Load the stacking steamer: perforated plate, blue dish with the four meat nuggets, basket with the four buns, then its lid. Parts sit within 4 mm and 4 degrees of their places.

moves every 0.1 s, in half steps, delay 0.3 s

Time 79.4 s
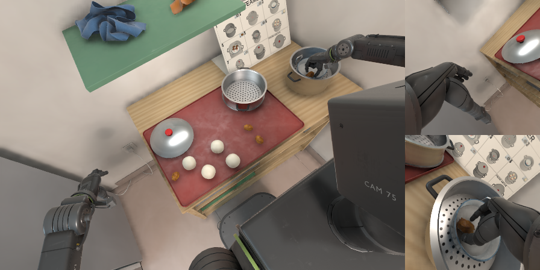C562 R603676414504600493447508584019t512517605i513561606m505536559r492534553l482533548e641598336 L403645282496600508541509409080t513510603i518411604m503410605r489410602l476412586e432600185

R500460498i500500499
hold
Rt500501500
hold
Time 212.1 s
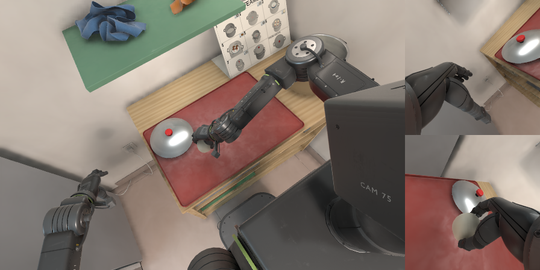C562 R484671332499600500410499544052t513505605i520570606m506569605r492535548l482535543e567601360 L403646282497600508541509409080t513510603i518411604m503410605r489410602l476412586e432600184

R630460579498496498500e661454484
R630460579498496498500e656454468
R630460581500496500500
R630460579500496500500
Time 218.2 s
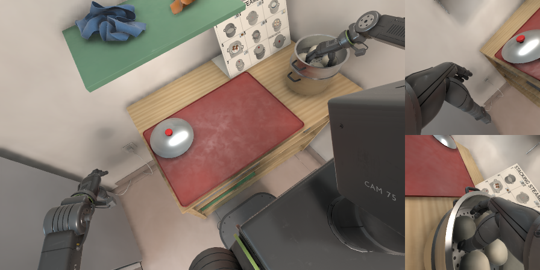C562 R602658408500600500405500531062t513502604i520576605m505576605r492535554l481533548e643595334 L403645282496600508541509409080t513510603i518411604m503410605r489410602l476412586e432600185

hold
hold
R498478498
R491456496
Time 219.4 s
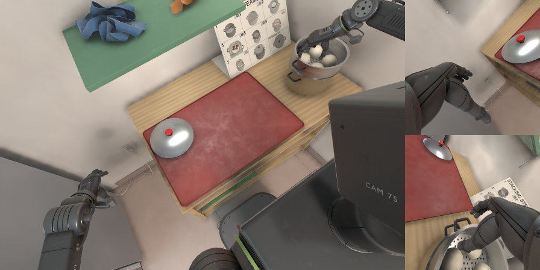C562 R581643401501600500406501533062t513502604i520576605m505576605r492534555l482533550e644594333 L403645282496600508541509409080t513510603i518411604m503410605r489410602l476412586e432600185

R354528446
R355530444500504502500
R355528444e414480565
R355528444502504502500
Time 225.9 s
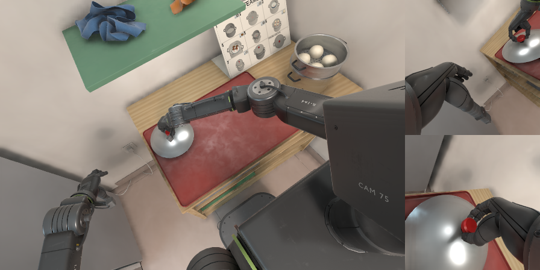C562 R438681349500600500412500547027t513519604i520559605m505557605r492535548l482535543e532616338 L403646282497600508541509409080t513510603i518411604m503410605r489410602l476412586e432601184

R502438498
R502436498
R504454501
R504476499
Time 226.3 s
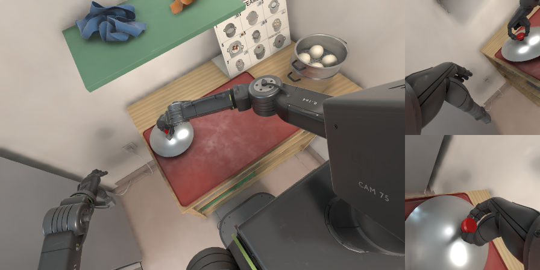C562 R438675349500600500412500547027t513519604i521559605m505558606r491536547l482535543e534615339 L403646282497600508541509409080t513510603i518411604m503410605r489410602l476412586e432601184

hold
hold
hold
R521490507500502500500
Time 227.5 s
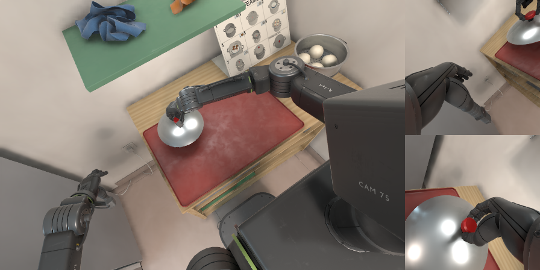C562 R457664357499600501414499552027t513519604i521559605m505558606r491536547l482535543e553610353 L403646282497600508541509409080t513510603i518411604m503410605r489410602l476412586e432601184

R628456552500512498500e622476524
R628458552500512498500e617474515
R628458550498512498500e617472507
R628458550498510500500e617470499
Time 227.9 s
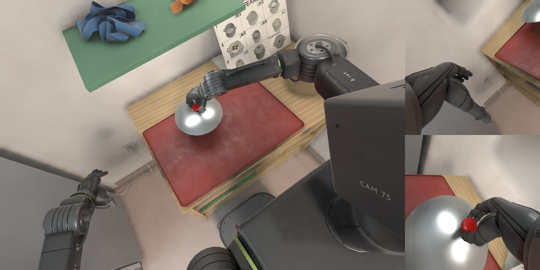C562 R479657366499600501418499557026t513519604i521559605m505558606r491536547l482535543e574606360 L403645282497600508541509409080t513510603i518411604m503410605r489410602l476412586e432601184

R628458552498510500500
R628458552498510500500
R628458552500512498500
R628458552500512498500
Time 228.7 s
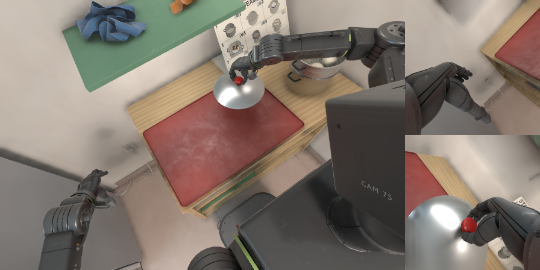C562 R523643385499600501427499568026t513519604i521559605m505558606r491536547l482535543e615598355 L403645282497600508541509409080t513510603i518411604m503410605r489410602l476412586e432601184

R626458550500512500500
R626458550500512500500
R626458552500512500500
R626458552500512498500
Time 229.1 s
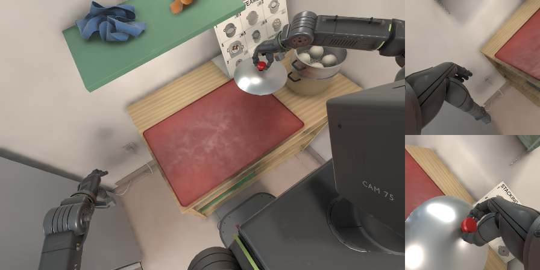C562 R545636395499600500431499573026t513519604i521559605m505558606r491536547l482535543e630594346 L403645282497600508541509409080t513510603i518411604m503410605r489410602l476412586e432601184

R624458551500512498500
R624458550500512498500
R624456550500510500500
R626458550500510500500
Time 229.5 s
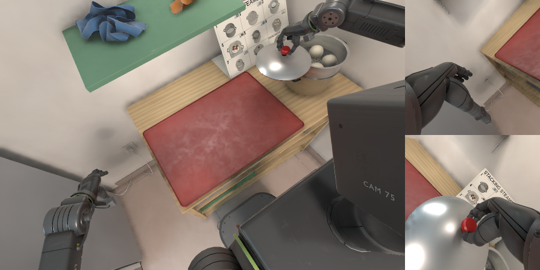C562 R567629405499600500437499577026t513519604i521559605m505558606r491536547l482535543e639593338 L403645282496600508541509409080t513510603i518411604m503410605r489410602l476412586e432601185

R624462550500512500500
R619476546500512498500t501521494i497488497
R610498542502510498500
R583528532502508498500
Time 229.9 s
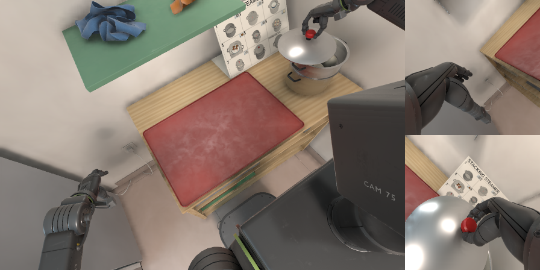C562 R589622414499600500442500581026t513519604i521558605m505558606r491536547l482535543e643592334 L403645282496600508541509409080t513510603i518411604m503410605r489410602l476412586e432601185

R555552520
R527558510
R512550503
R502530498
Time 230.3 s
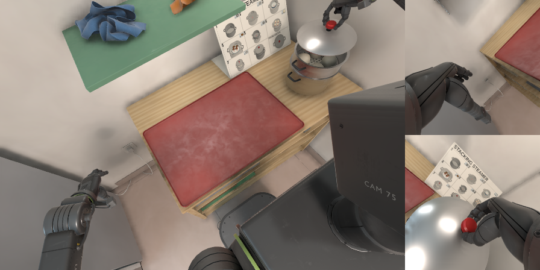C562 R605626421499600500446499584027t513519604i520559605m505557606r491536547l482535543e644592333 L403645282496600508541509409080t513510603i518411604m503410605r489410602l476412586e432601185

hold
hold
hold
hold
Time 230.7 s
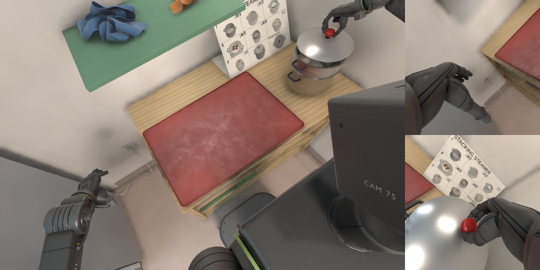C562 R606633422499600501446499584027t513519604i520559605m505557606r491536547l482535543e645593332 L403645282496600508541509409080t513510603i518411604m503410605r489410602l476412586e432601185

hold
R499496496
R497496495
hold
hold
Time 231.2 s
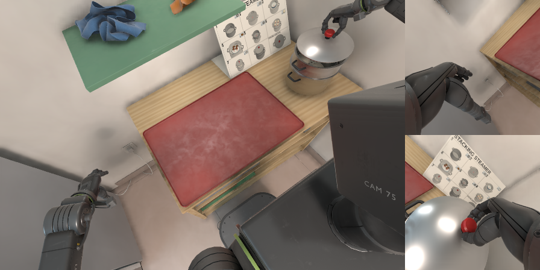C562 R606633422499600501446499584027t513519604i520559605m505557606r491536547l482535543e645593332 L403645282496600508541509409080t513510603i518411604m503410605r489410602l476412586e432601185

hold
R499508496500500502500
R499518496
R501524496
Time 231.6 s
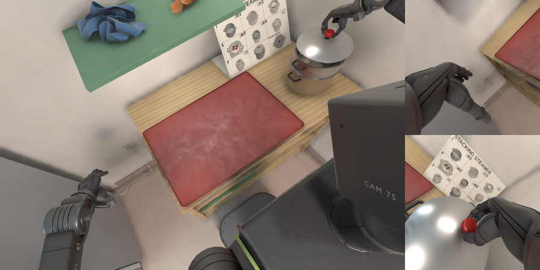C562 R606633421499600501446499584027t513519604i520559605m505557606r491536547l482535543e645593332 L403645282496600508541509409080t513510603i518411604m503410605r489410602l476412586e432601185

R501520496500500502500
R501518496
R501514496
R500508498
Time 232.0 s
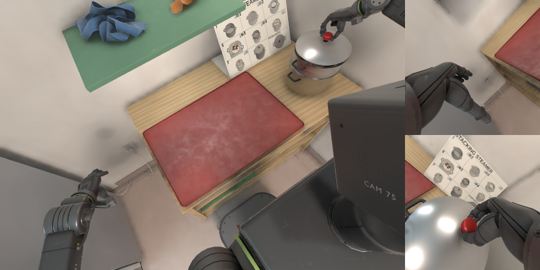C562 R606637421498600500446499584027t513519604i520559605m505557606r491536547l482535543e645593332 L403645282496600508541509409080t513510603i518411604m503410605r489410602l476412586e432601185

R500502498
hold
hold
hold
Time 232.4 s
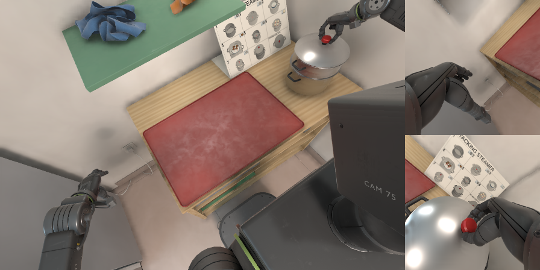C562 R606639421498600500446499584027t513519604i520559605m505557606r491536547l482535543e645593332 L403645282496600508541509409080t513510603i518411604m503410605r489410602l476412586e432601185

R501498496t500511498i499494499m500494498
Rt499500500i500499500m500499500
Rt500499500i500501500m500501500
Rt500499500i500502500m500502500
Rt500499500i500502500m500502500
Rt500498500i500503500m500503500
Rt500494500i500506500m500507500r500500502l500500502
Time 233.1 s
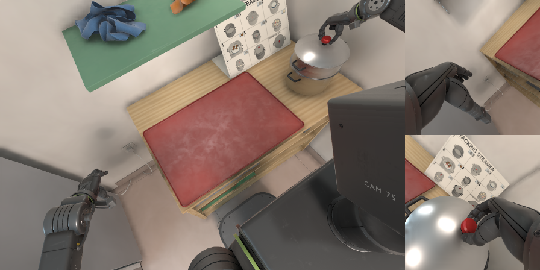C562 R606639421498600500446499584031t513516605i520561606m505560606r491536547l482535543e645593332 L403645282496600508541509409080t513510603i518411604m503410605r489410602l476412586e432601185

Rt500496500i500504500r500499503l500499503
Rt500498500r500498506l500498505
Rm501501500
Rr500500503l500500503
Rr500500502l501500501
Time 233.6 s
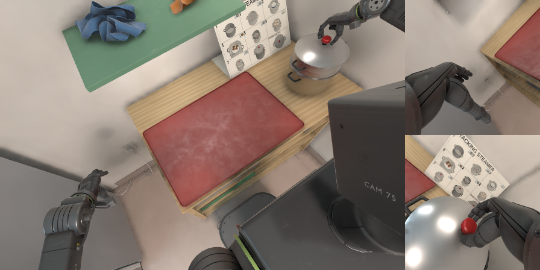C562 R606639421498600500446499584041t513512605i520565606m505566606r491535550l482534546e645593332 L403645282496600508541509409080t513510603i518411604m503410605r489410602l476412586e432601185

Rm500500499l501500501
Rr500500502l501500501
Rl500500501
Rl500500501
R500488498
R500468498
R492448492500498500500
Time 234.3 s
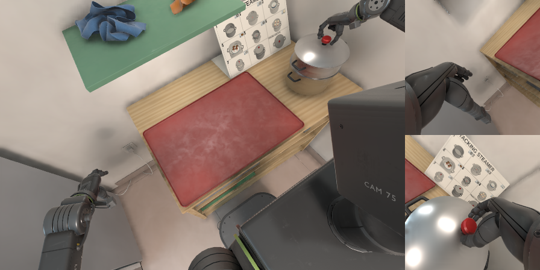C562 R606639421498600500446499584041t513513605i520565606m505566605r491534555l482533549e645593332 L403645282496600508541509409080t513510603i518411604m503410605r489410602l476412586e432601185

R478430481500494500500
R454438459500486500500
R426458437500478500500
R405482418500472500500
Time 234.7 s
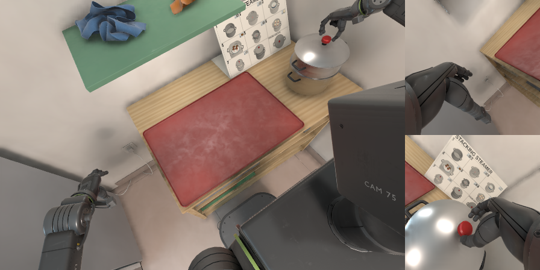C562 R604632420498600500445499584041t513513605i520565606m505566605r491534555l482533550e645593331 L403645282496600508541509409080t513510603i518411604m503410605r489410602l476412586e432601185

R395494410500468500500
R393498407500468502500
R393498409498468502500
R400500415498468502500
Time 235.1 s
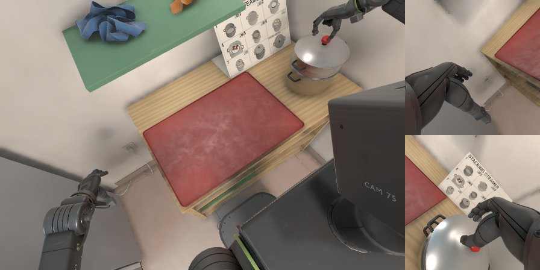C562 R590627407499600500433499575041t513513605i520565606m505566605r491534555l482533550e647592329 L403645282496600508541509409080t513510603i518411604m503410605r489410602l476412586e432601185

R412502424498472502500
R428500437498478502500
R445500451498484502500
R464500468500488502500
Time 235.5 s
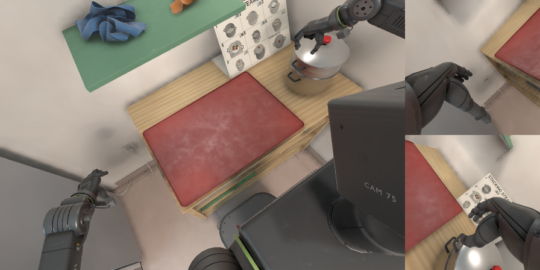C562 R572626393499600500421499561041t513513605i520565606m505566605r491534555l482533550e647592329 L403645282496600508541509409080t513510603i518411604m503410605r489410602l476412586e432601185

hold
hold
hold
R500498498
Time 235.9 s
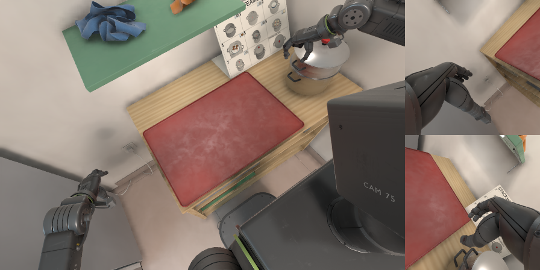C562 R565627386498600500416499555041t513513605i520565606m505566605r491534555l482533550e645592331 L403645282496600508541509409080t513510603i518411604m503410605r489410602l476412586e432601185

hold
hold
hold
hold
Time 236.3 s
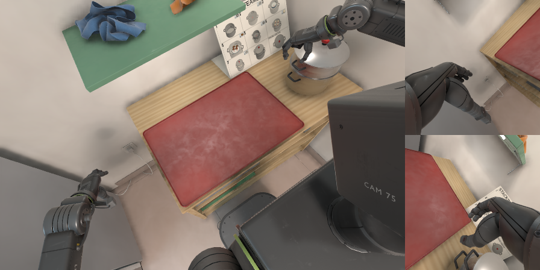C562 R564626386498600499416498554041t513513605i520565606m505566605r491534555l482533550e645592331 L403645282496600508541509409080t513510603i518411604m503410605r489410602l476412586e432601185

hold
hold
hold
hold
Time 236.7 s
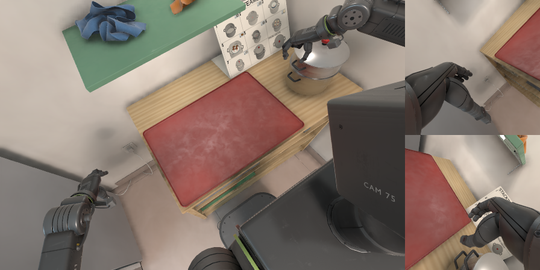C562 R564626386498600499416498554041t513513605i520565606m505566605r491534555l482533550e645592331 L403645282496600508541509409080t513510603i518411604m503410605r489410602l476412586e432601185

done
